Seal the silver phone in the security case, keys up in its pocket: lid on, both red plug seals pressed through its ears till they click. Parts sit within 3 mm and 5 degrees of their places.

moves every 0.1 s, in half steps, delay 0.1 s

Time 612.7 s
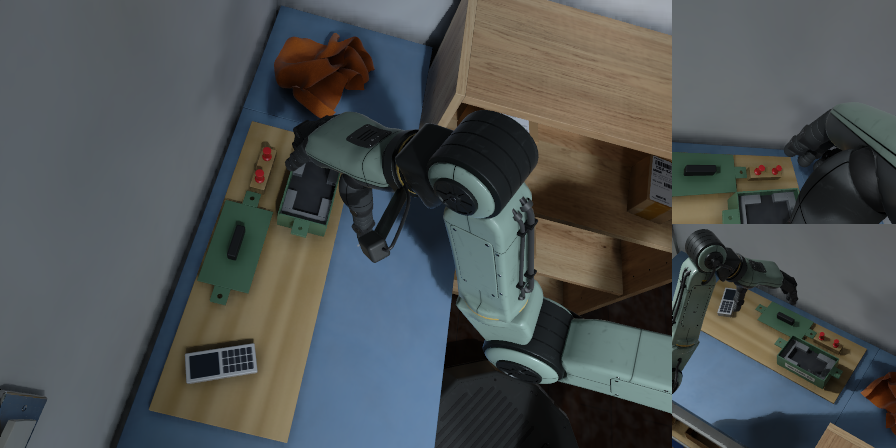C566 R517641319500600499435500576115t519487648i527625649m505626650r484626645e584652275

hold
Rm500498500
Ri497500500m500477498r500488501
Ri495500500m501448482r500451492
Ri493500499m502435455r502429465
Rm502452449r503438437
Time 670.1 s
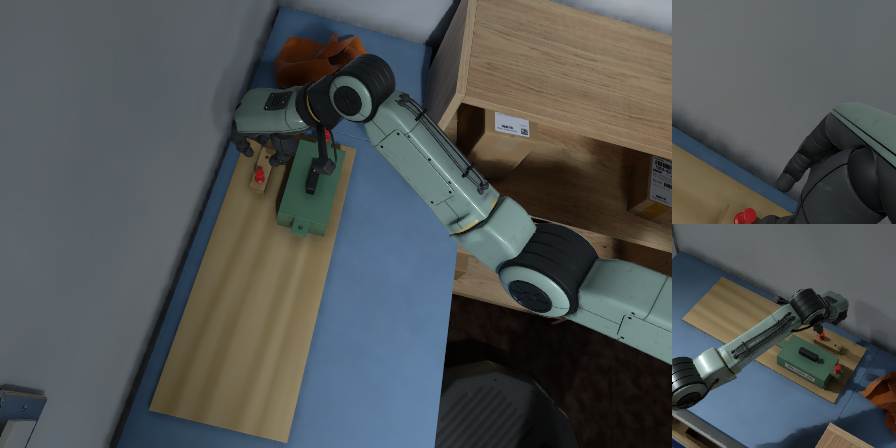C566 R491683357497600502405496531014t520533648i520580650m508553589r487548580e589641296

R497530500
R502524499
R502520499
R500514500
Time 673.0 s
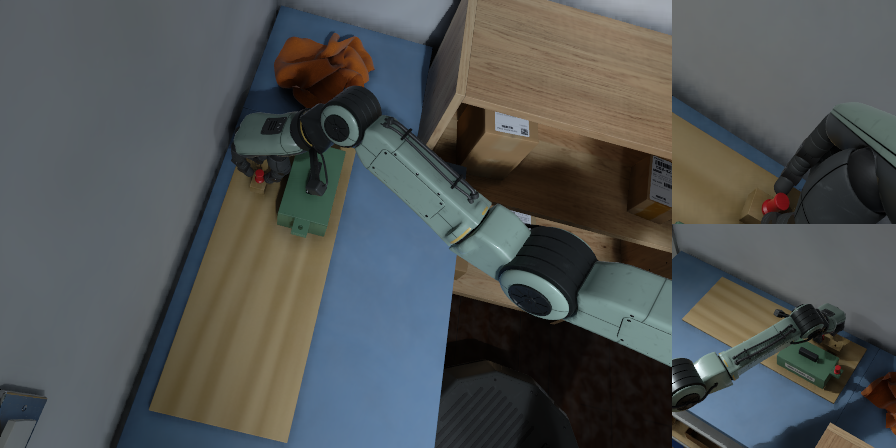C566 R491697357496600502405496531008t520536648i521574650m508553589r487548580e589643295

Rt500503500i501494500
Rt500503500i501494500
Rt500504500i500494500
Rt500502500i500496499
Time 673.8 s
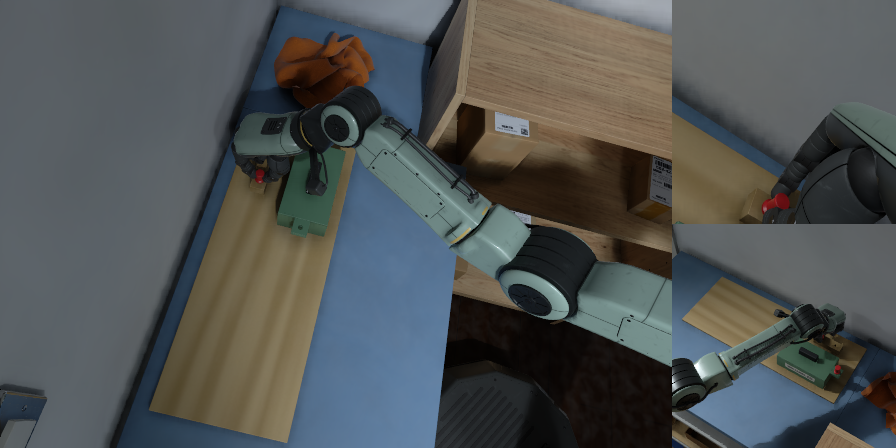C566 R491697357496600502405496531001t519539648i522566650m508553587r487549577e589643295

Rm500500496
Rm500500496r500500497
Rm500500496r500501497
hold
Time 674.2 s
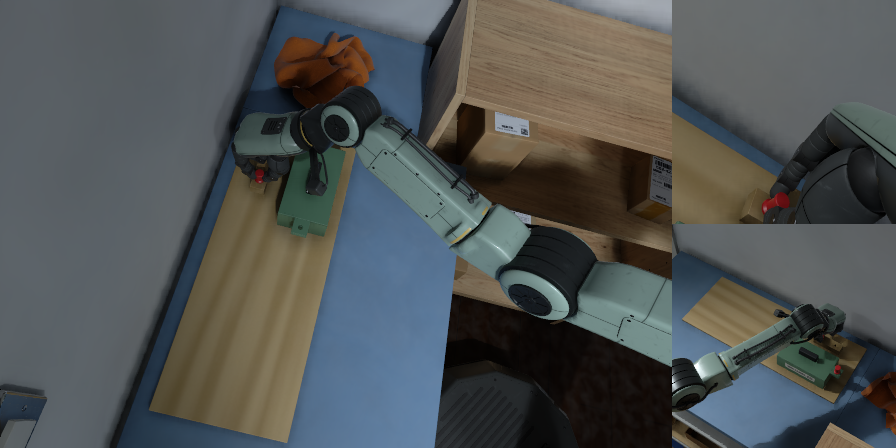C566 R491697357496600502405496531000t519540648i523566650m508553582r487549573e589643295

Rm500500496r500501497
R500498500
R500494500m500501497r500501497
R500488500
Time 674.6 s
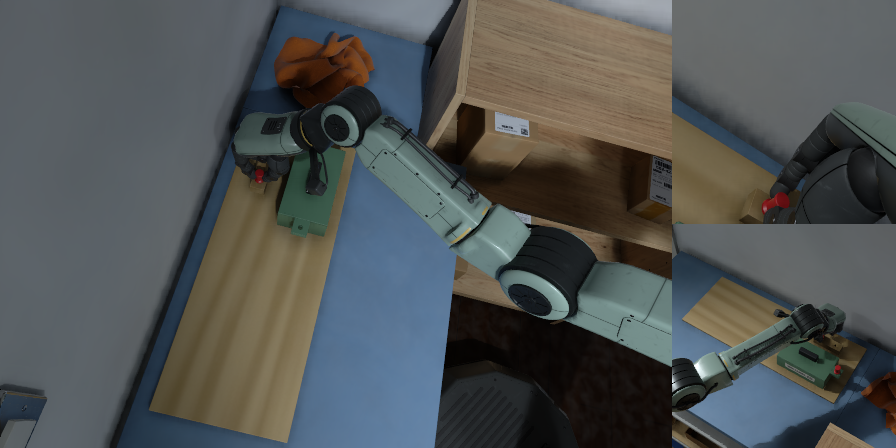C566 R491697357496600502405496531000t519540648i523566650m508553578r487550570e589643295

R500484500
R499480498t503514496m500500499r500501499
R499476498
R500472500
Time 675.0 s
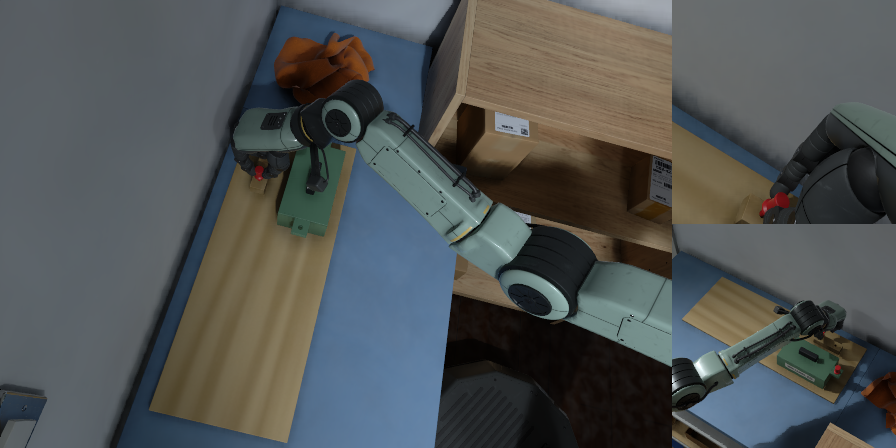C566 R490693357496600502405496531001t519540648i523566650m508554576r487551568e589642295

R501468502
R501464502
R502462499t504514496
R502458496
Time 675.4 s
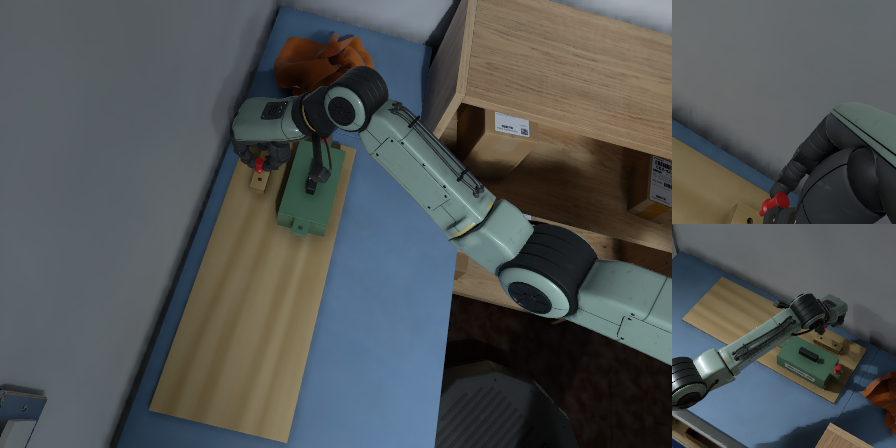C566 R491686357496600502405495531001t519540648i523566650m508554576r487551567e589642295

R508464487
R517474475
R524488468
R526496464
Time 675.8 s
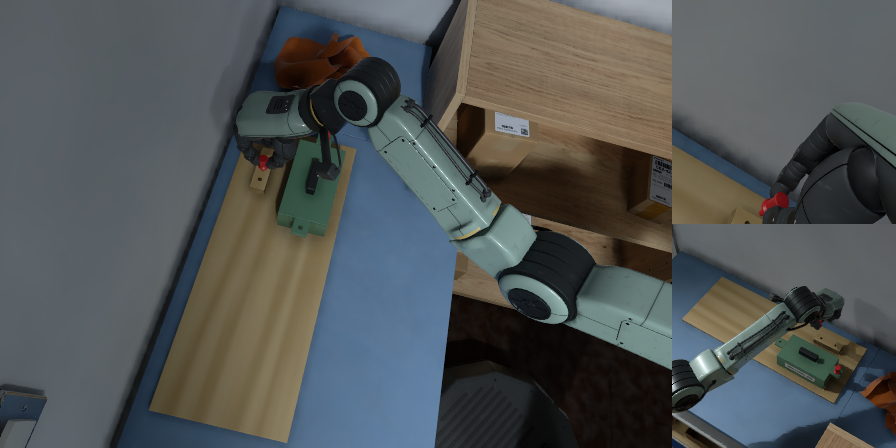C566 R493679353496600502405495531001t520540648i523566650m508554576r487551567e589644294

R526502461
R526502461
R524502462
R524502462
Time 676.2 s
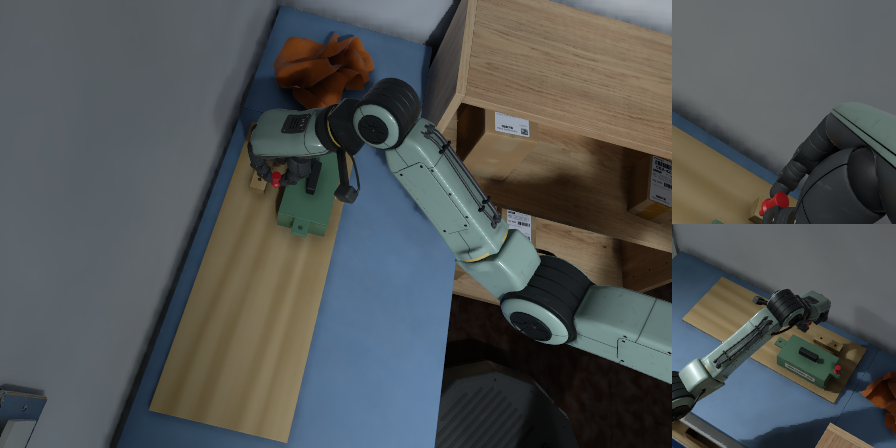C566 R499679345495600502405495531001t520540648i523566650m508554576r487551567e594653289

R524502465
R522502466t505515496i501486495
R522502466
R522500469
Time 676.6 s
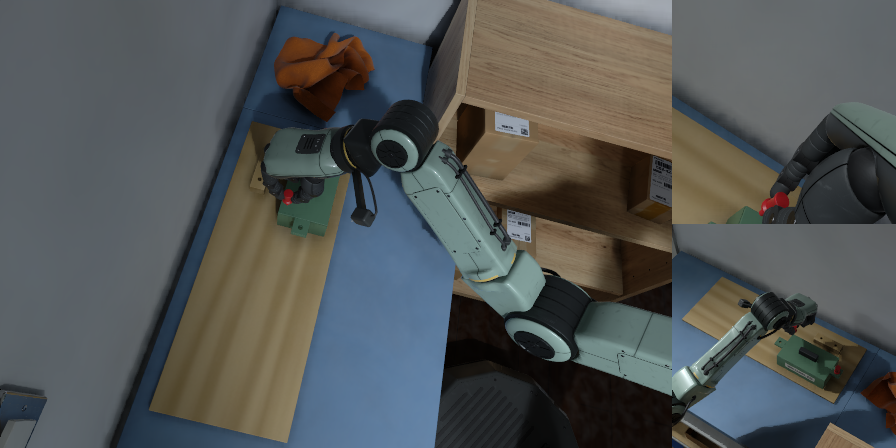C566 R504679337495600502405495531001t520541648i523567650m508554576r487551567e598660284

R520502473
R518504474t501514495
R515510479
R509514486
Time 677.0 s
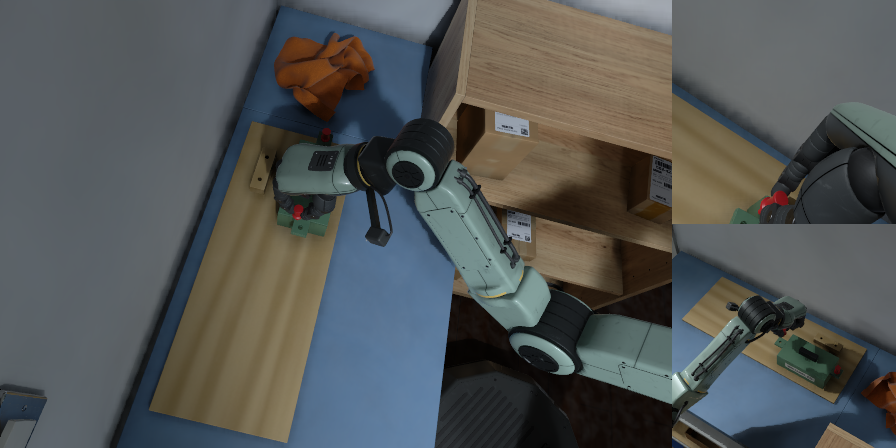C566 R508680332496600502405495531000t523541648i522567651m508554576r487551567e601665280

R505516494
R500516497
R500512500
R500508500
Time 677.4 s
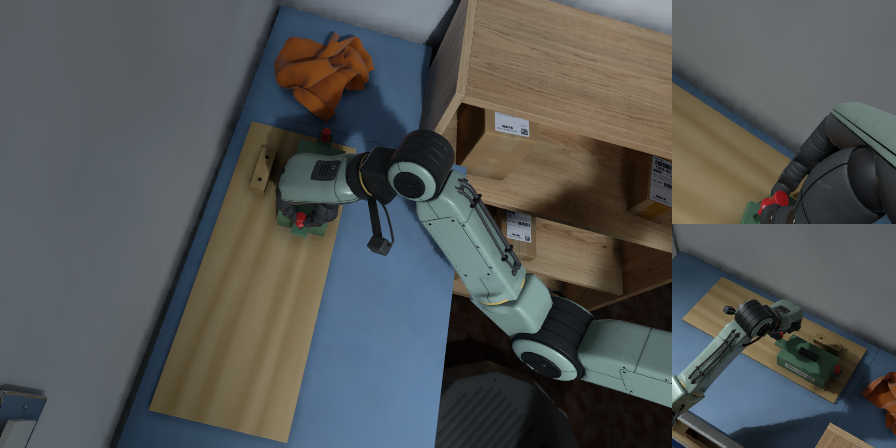C566 R509683330496600502405496531000t523541648i522567651m508554576r487551567e603667278

Rt499513496i502484494
hold
hold
R502500499
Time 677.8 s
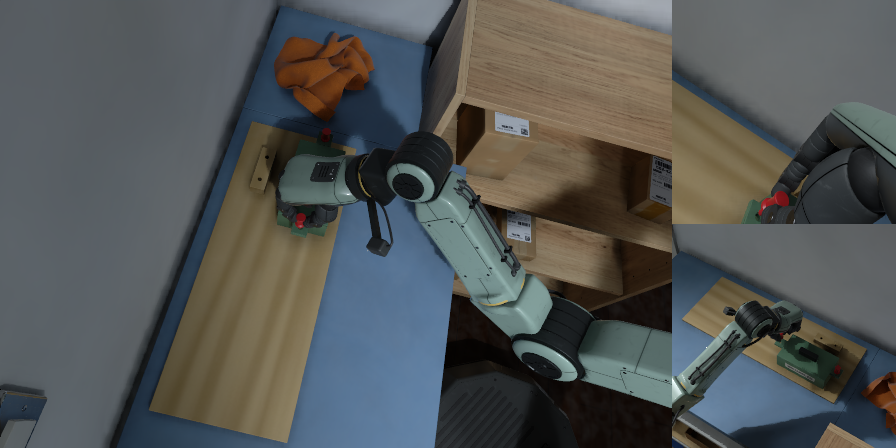C566 R509684330496600502405496531000t522541648i522567650m508554576r487551567e603667278

R502502499501500502500
hold
R503502500503500500500
hold
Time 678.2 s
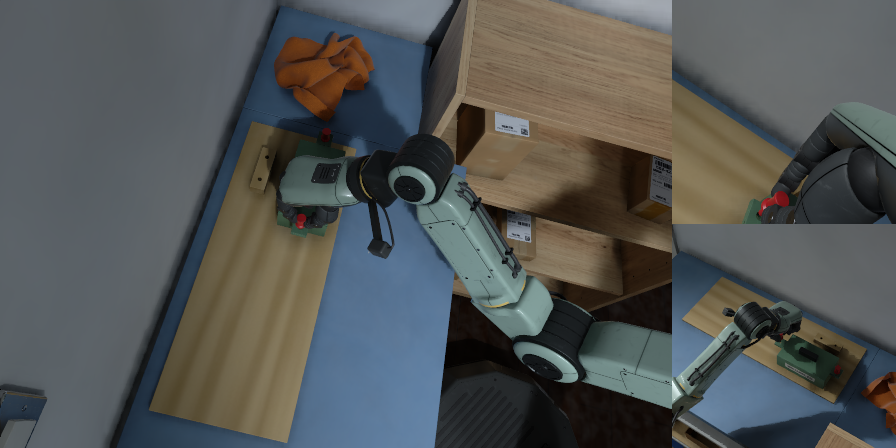C566 R510684330495600503405495531000t522541648i522567650m508554576r487551567e604668277

R502502499503500500500
R500502500
R502502499503500500500
R502502499
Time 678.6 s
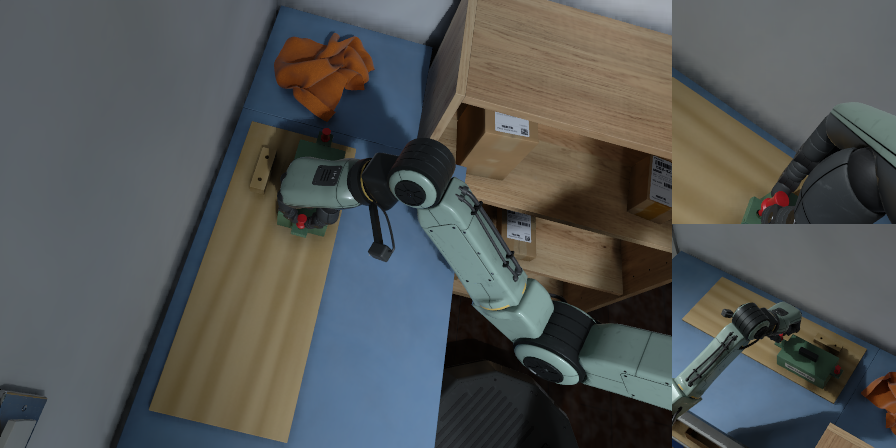C566 R510685330495600505405494530000t521541648i522567650m508554576r487551567e604668277

R502502499501500502500
R500500500t499513496i503484494
hold
hold
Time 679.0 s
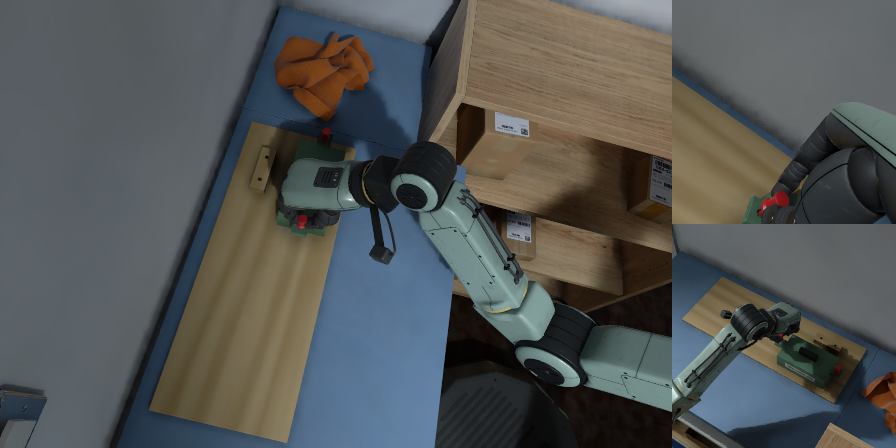C566 R510685330494600506405493530000t521541648i522567650m508554576r487551567e605669276

hold
Rt500511497i502486495
R500502500t501511497
hold
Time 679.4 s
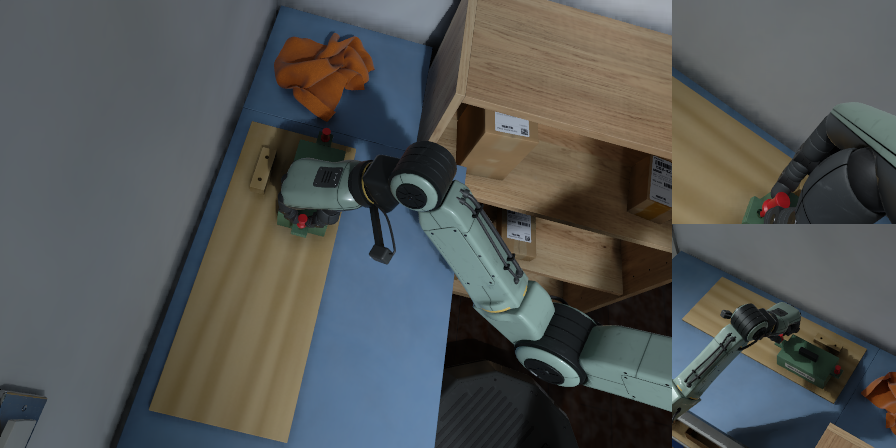C566 R510685330494600506405493530001t518541648i522567650m508554576r487551567e605669276

Rt503512496
R501500502
R501502502
R500504500t503513496i502486494
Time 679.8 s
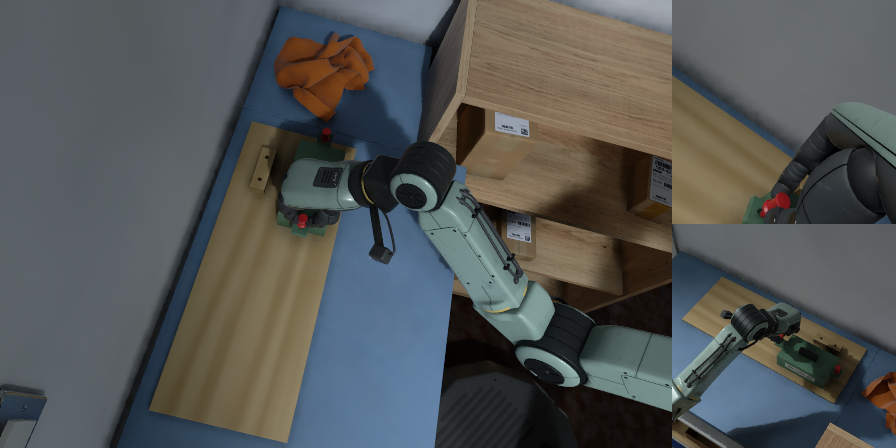C566 R510685330494600506405493530001t518540648i522566650m508554576r487551567e605669276

R500504500t503514496
R500506500i502485495
R500506500
R500506500
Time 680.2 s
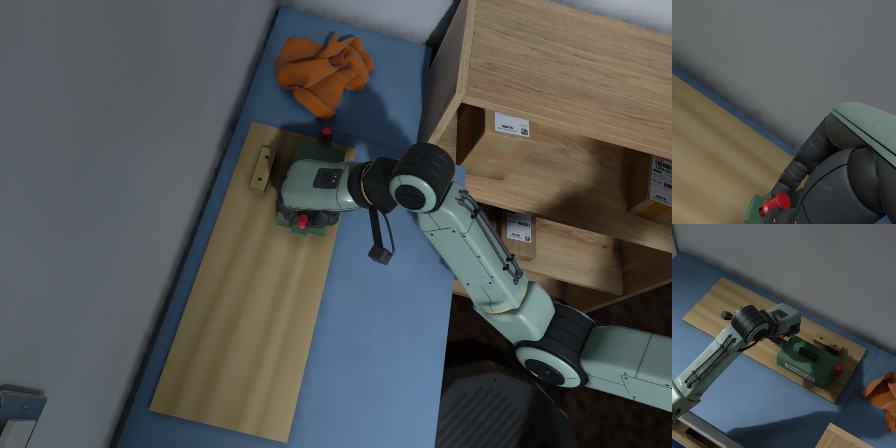C566 R510686330494600506405493530001t518540648i522566650m508554576r487551567e605669276

hold
R500508500
hold
hold
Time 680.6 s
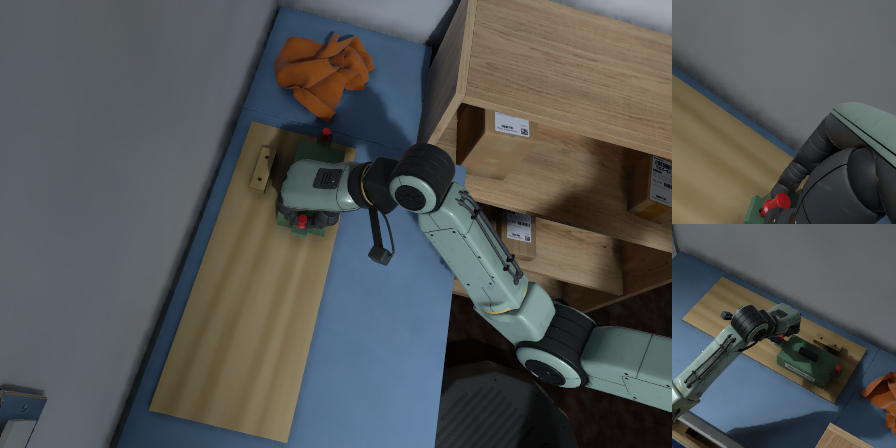C566 R510686330494600506405493530001t518540648i522566650m508554576r487551567e605669276

R500506500
hold
R500504500
R500502500
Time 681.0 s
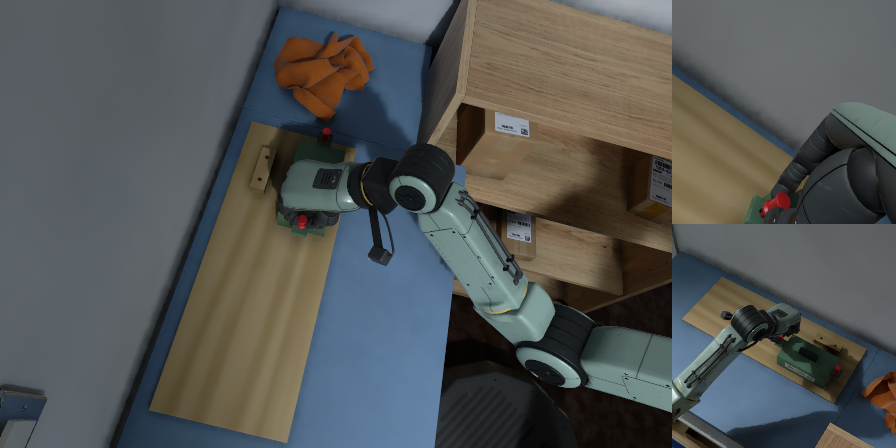C566 R510686330494600506405493530001t518540648i522566650m508554576r487551567e605669276

R500500500t504514496
hold
R500500500
hold
hold
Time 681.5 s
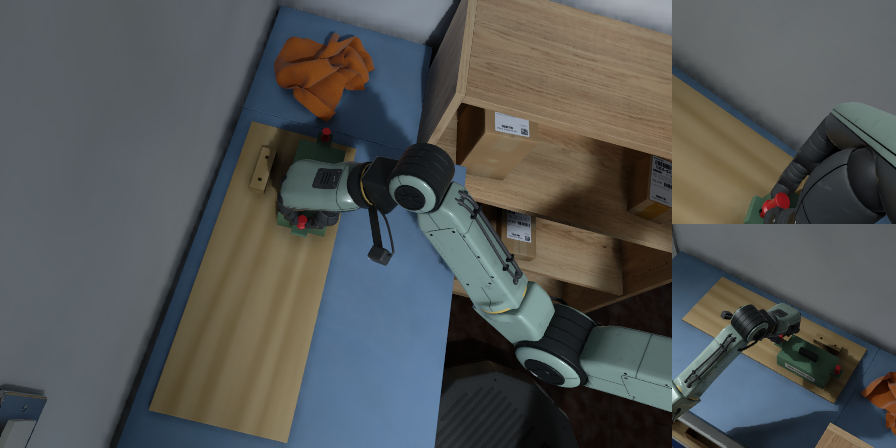C566 R510686330494600506405493530001t519540648i522566650m508554576r487551567e605669276

R500498500
hold
R500496500
hold
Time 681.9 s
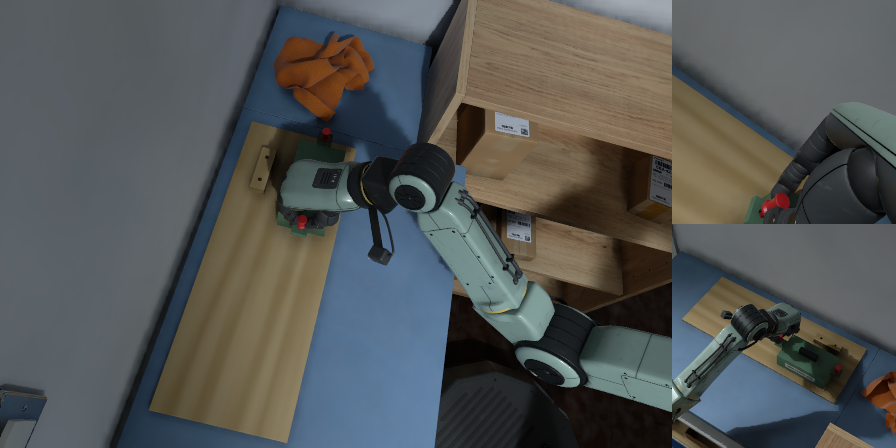C566 R510686330494600505405493530001t519540648i522566650m508554576r487551567e605669276

hold
R500498500497500500500
hold
R500500500497500500500
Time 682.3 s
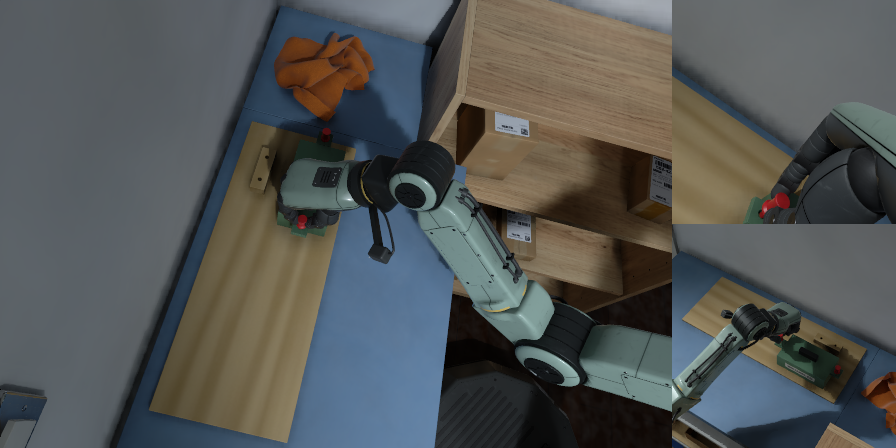C566 R510685330495600504405493530001t519540648i522566650m508554576r487551567e605669276

R500500500497500502500
hold
R500500500
hold
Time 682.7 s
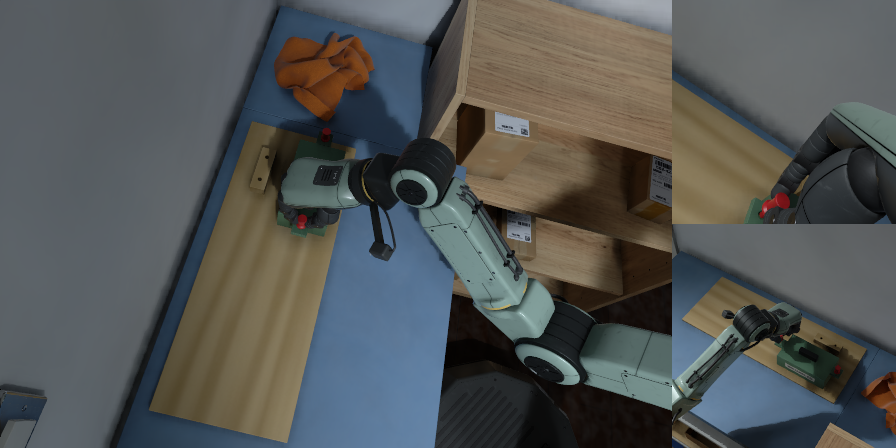C566 R510685330494600503405493531001t519540648i522566650m508554576r487551567e605669277

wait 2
R498502501
hold
R500502500
hold
R500502500t505515496
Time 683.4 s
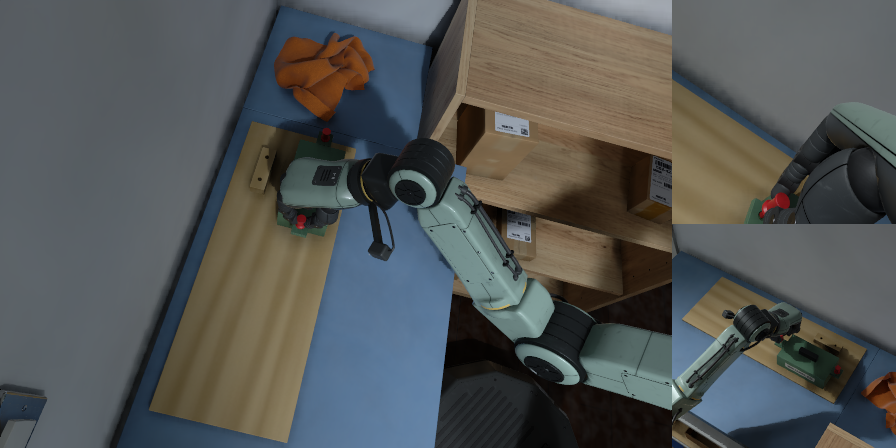C566 R509686330494600503405493531001t519540648i522566650m508554576r487551567e605669277

R500504500
R500504500
R500504500
R500504500
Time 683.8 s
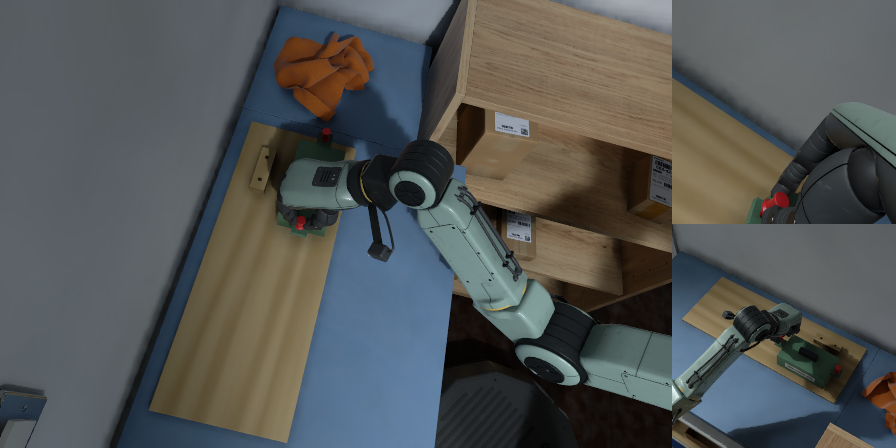C566 R509686330494600503405493531001t521540648i522566651m508554576r487551567e605669276

R500506500t502514496
hold
R500506500499500498500
hold
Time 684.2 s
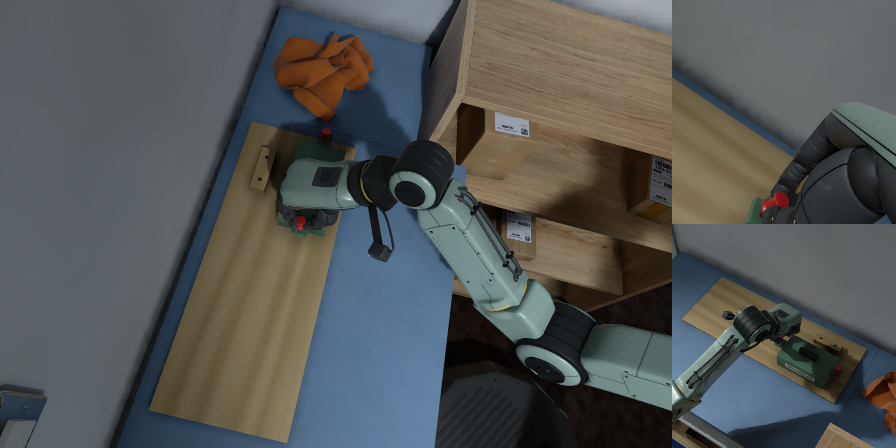C566 R509686330493600503405493531001t521540648i522566651m508554576r487551567e605669276

Rt501512496i502487495
Rt501507498i501492497
Rt501506499i501494498
hold
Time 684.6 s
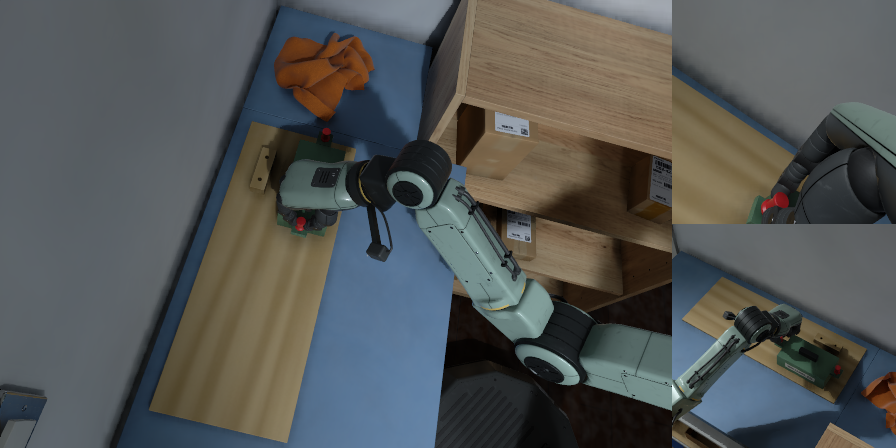C566 R509687330494600503405494531001t520539648i522566650m508554576r487551567e605669277

Rt501508498i501493497
Ri501492497
R500502500
hold
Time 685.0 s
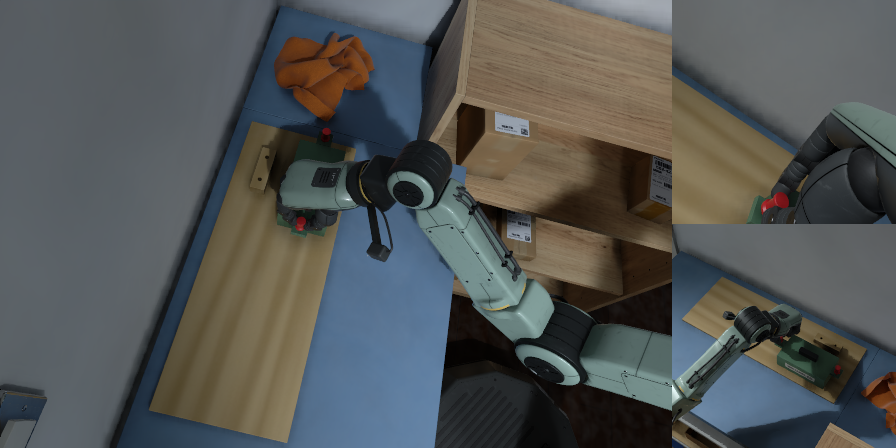C566 R509687330494600503405494531001t520540648i522567650m508554576r487551567e605669277

R500504500
R500506500
R500506500
R498506501
R498506501
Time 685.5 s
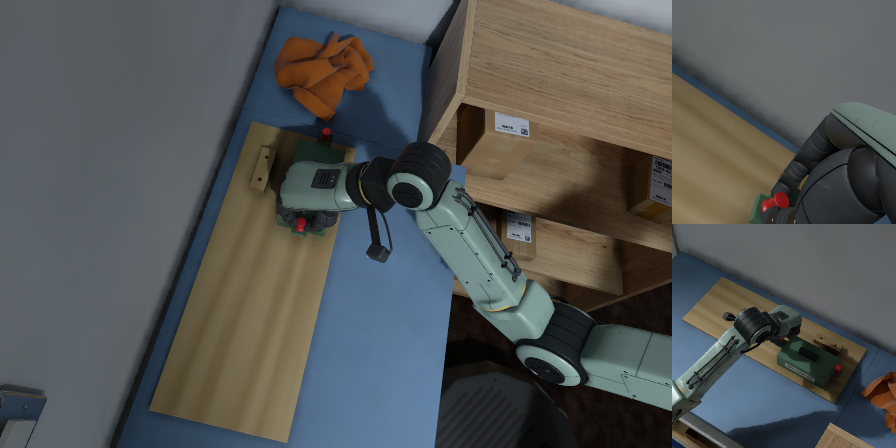C566 R510688330494600503405494531001t520540648i522567650m508554576r487551567e605669276

R500506500
R500506500
R500508500t500508498i501491497
Rt501510497i502489496
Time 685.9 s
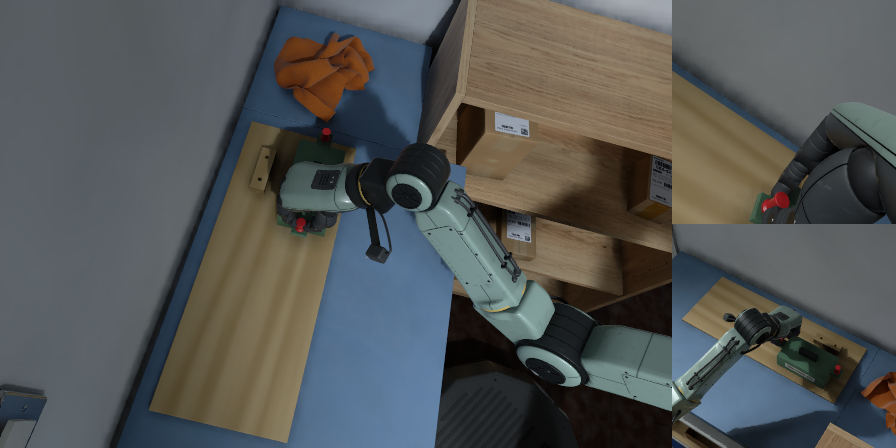C566 R509689330494600503405493531001t520540648i522567650m508554576r487551567e605669276

R500510500t501512497i502488496
Rt501514496i502486495
R500512500t502516495i503485494
Rt502517495i503483494
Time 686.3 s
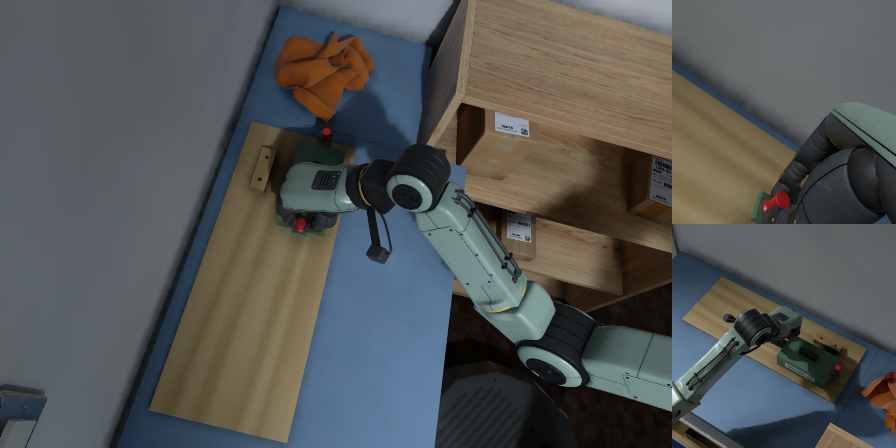C566 R510689330494600503405493531001t520540648i522566650m508554576r487551567e606670276

hold
hold
Ri503483493
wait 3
R499510498t501515495i502484494
R499506498
R499500498
R500496500
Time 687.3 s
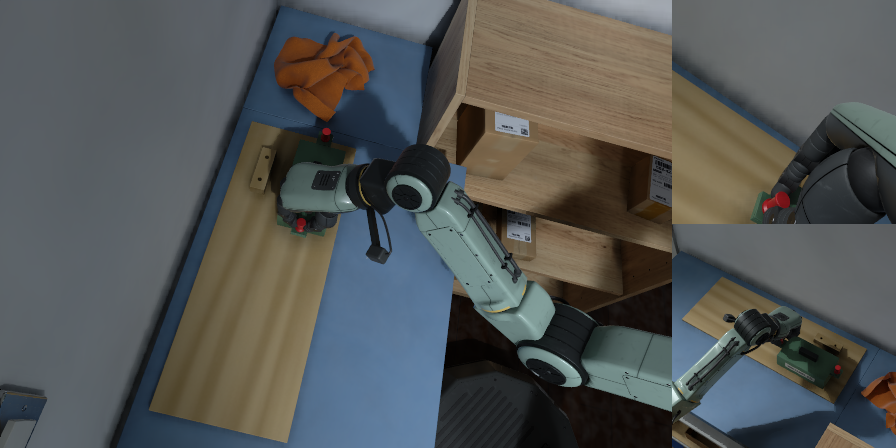C566 R510689330494600503405493531001t520540648i522566650m508554576r487551567e606670276

R499494498t502514496i503485495
R499492498t501510497i502490496
R500490500t501508498i501491497
Rt501510497i501489496
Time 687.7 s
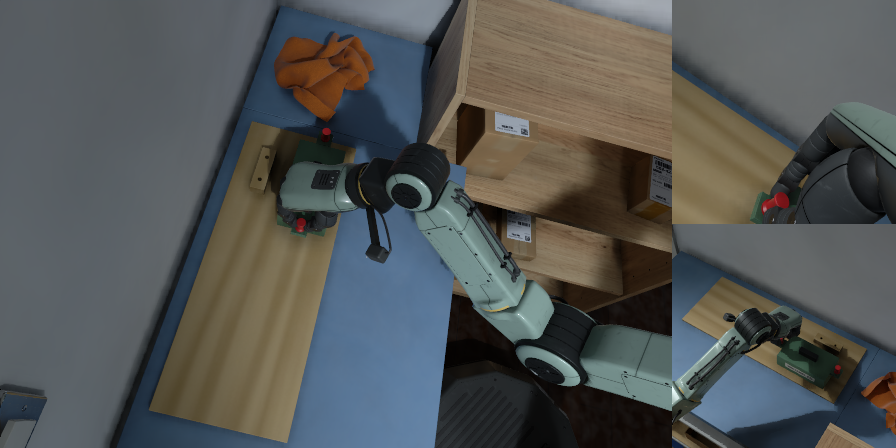C566 R510689330494600502405494531001t520540648i522567650m508554576r487551567e605669276

Rt501512497i502488496
Rt501514496i502486495
Rt502515495i503485494
hold
R499496498
R499498498i502486495
R499498498
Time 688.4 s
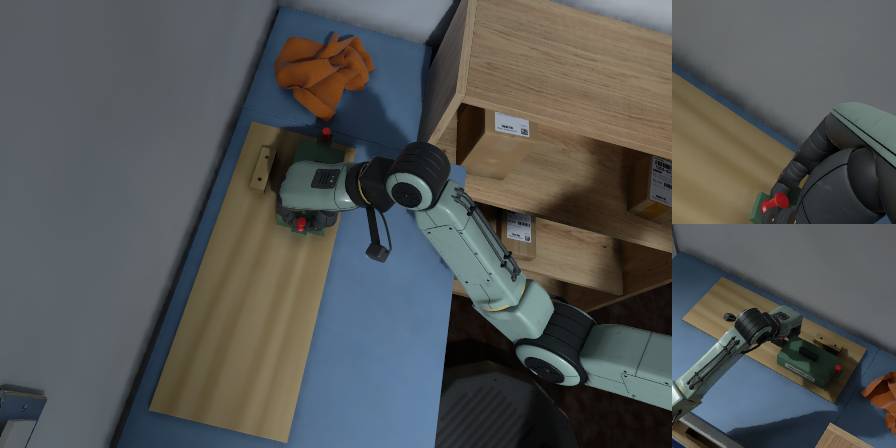C566 R509689330494600503405494531001t520540648i523566650m508554576r487551567e605669276

R502498499
R502498499
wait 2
Rt501507498i501493497
Rt500499500i500499500
Ri500501500
hold
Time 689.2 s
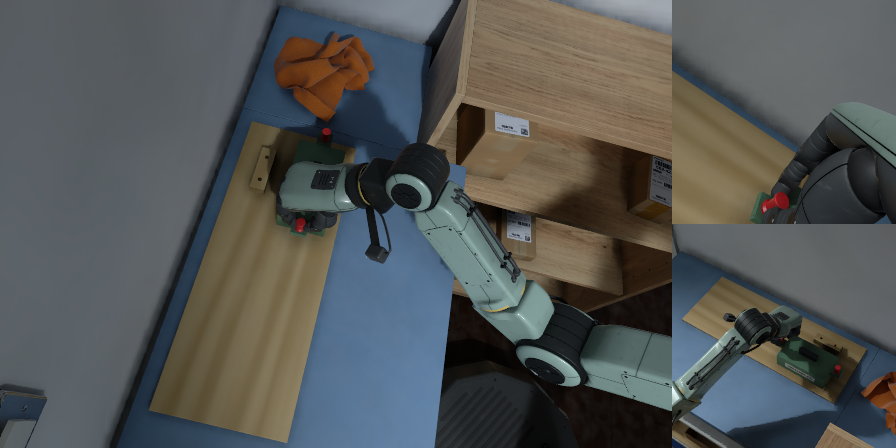C566 R509689330494600503405494531003t520539648i522567651m508554576r487551567e605669276

R500500500t500499500i500501500
hold
Rt500495500i499505500m500500501r500500501
Rt500491500i498511499m500500502r500498506
Rt500491500i498512499m500499508r500499506
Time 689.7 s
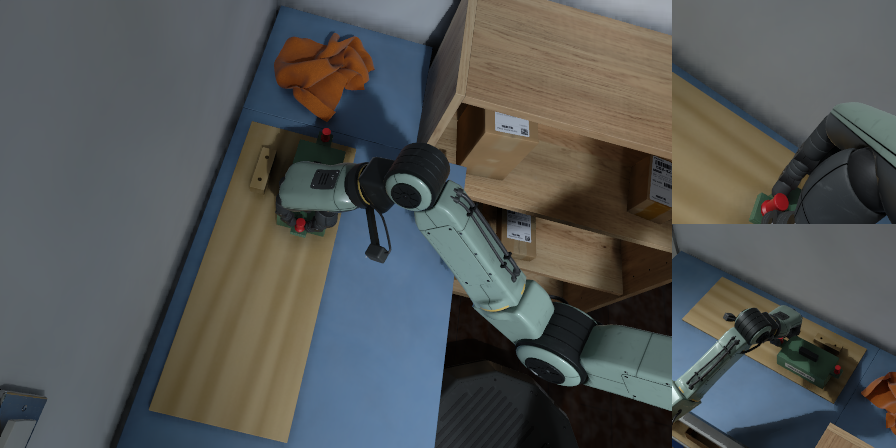C566 R509689330494600503405494531008t520535648i522570650m508554576r487551568e605669276

Rt500495500i499509500m500499506r500499506
Rt500499500m500497506r500499506
Rt500502500m500500506r500499506
Rm500500506r500499504
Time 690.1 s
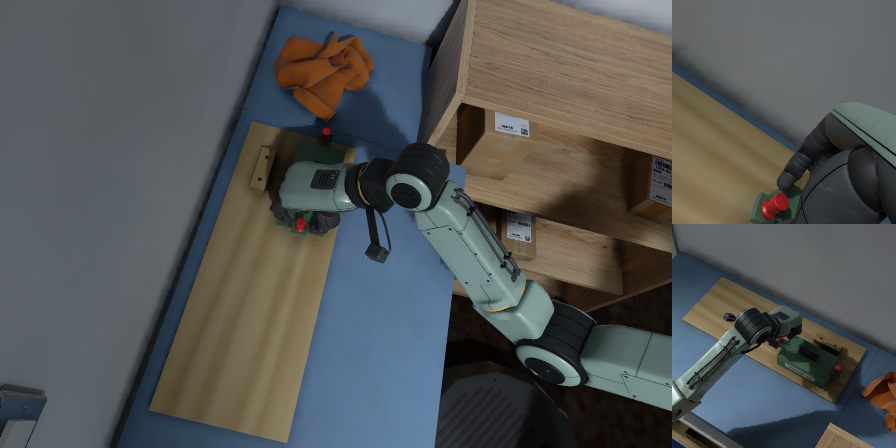C566 R509689330494600503405494531018t520529648i520581650m508551584r487549576e605669276

Rm500502504
Rm500501502r500500501
Rm500500501r500500501
hold
R500498500t500499501i500501500
R500494500
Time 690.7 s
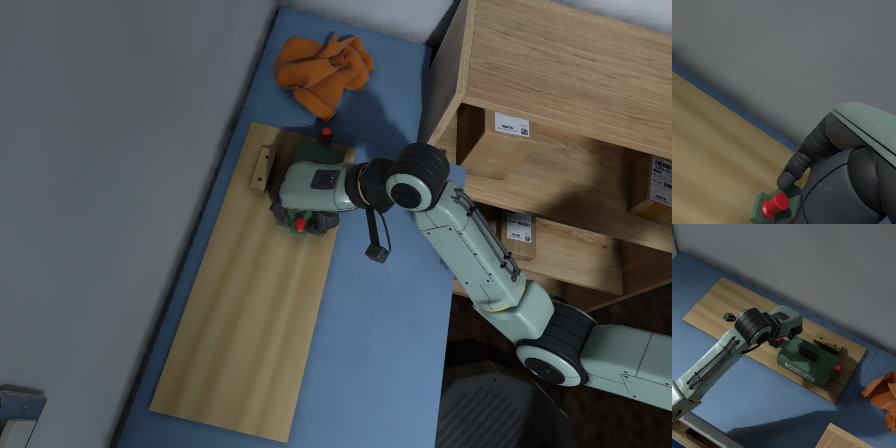C566 R509689330494600503405494531017t520530648i520582650m508552589r487549580e605669276

R500486500t500497500i499503500
R500478500
R501468502
R503462500t500498500i500503500
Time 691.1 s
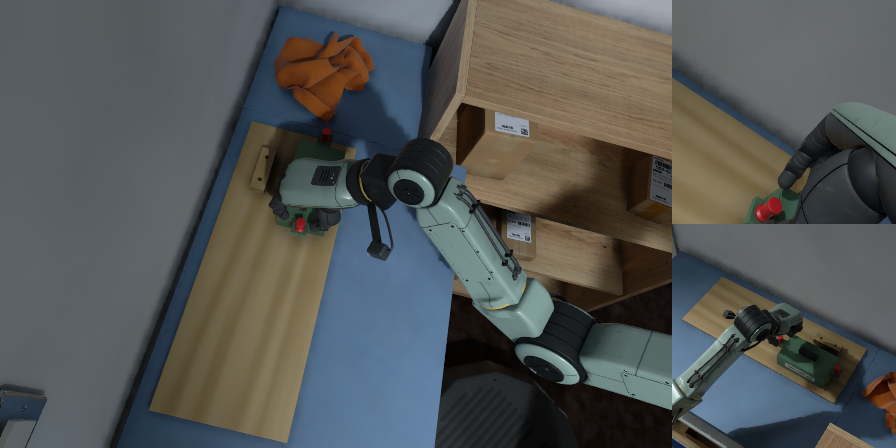C566 R509685330494600503405493531021t519528649i520584650m508552589r487549580e605669277

R501456494
R498452487t500497500i500503500
R497456475t500498500
R494462462t500496500i500503500
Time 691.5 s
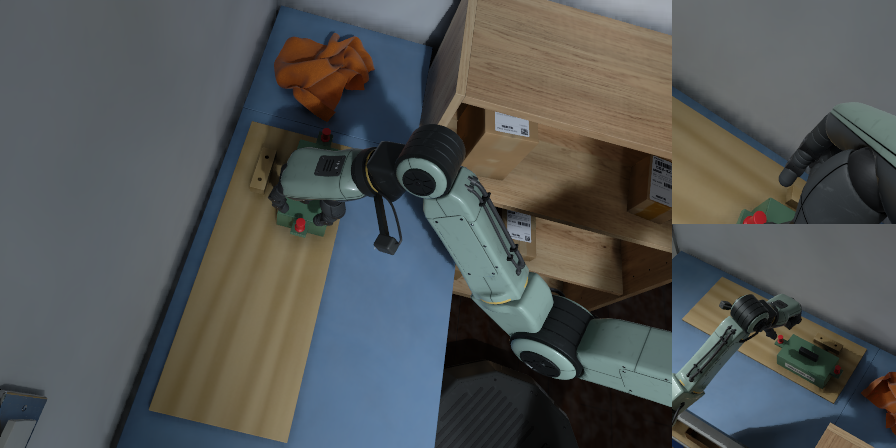C566 R509676328494600503405493531025t519526649i520587650m508552589r487549580e602666278

R493470453t500498500i500501500
R491474447t500496500i500504500
R493478446t500498500i499502500
R494482448t500496500i499504500
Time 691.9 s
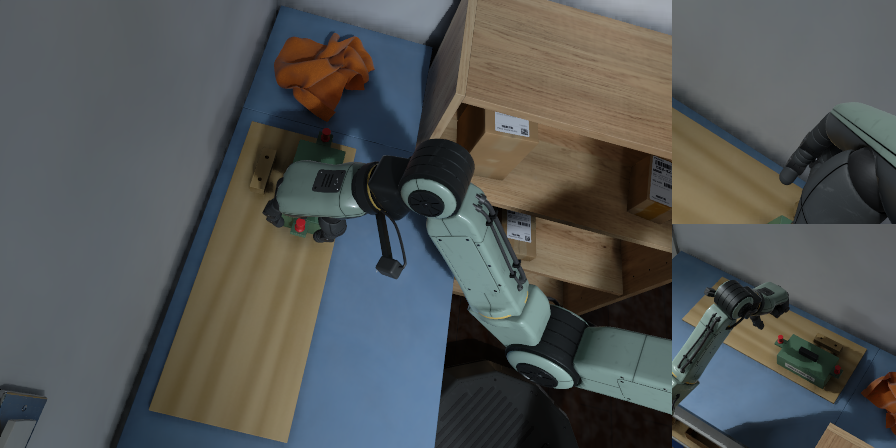C566 R508669318494600503405493531030t519522649i520590650m508552589r487549580e599666275

R494484452t500499500i500501500
R494484458t500496500i500504500
R493486463t500499500i500501500
R494488472t500495500i500504500
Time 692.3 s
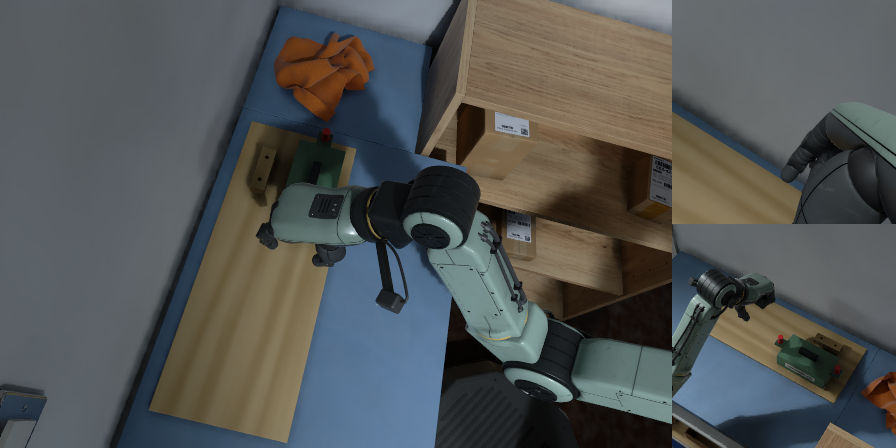C566 R507665307494600503405493531034t519519649i519593650m508552589r487549580e597666270

R496492478t500499500i500501500
R499494486t500495500i500504500
R498496491i500503500
hold
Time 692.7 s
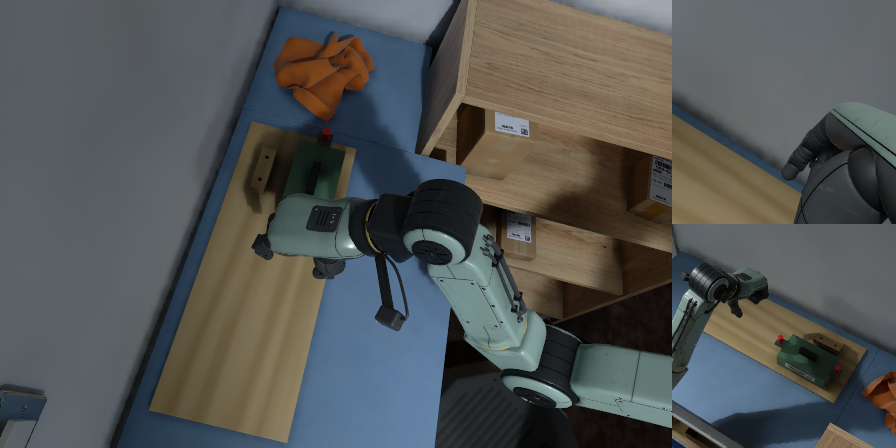C566 R506664303494600503405494531039t519516649i519596650m508552589r487549580e596666268

hold
hold
hold
hold
